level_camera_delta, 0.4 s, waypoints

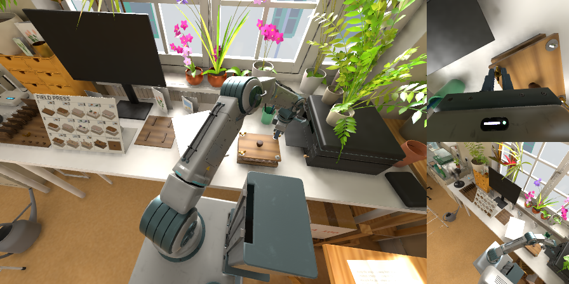R 337 676 563, 0 100 0, -50 0 -87, 15. Base. Head -80 53. Camera 773, 0 79 61, 100 0 0

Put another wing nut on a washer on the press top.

R499508500500500500527 B500500500
